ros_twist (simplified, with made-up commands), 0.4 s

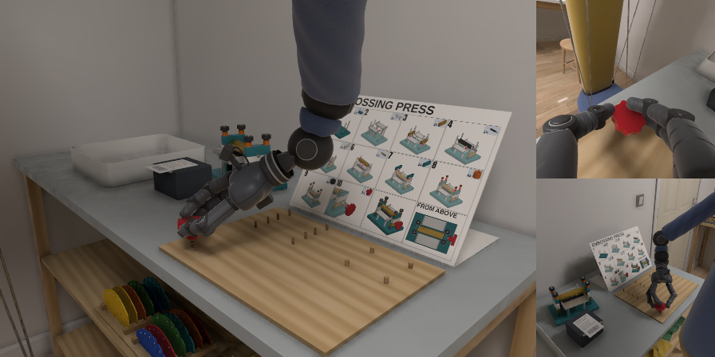R 469 -271 67, -55 61 -56, 65 74 17, 32, tips 0 -29 175, 15 10 172, -15 41 179. Base. Camera 107 -975 389, 58 76 -29, 79 -61 0

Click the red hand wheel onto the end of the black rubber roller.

twist: {linear: {x: 0.020, y: 0.011, z: 0.063}, angular: {x: 0.09, y: -0.45, z: 0.43}}
gripper: {position: 0.017}
thumb: {thumb_x: 0.000, thumb_y: 0.000, thumb_z: 0.000}
index: {index_x: 0.000, index_y: 0.000, index_z: 0.000}
middle: {middle_x: 0.000, middle_y: 0.000, middle_z: 0.000}
cmd_vel: {linear: {x: 0.000, y: 0.000}, angular: {z: 0.002}}
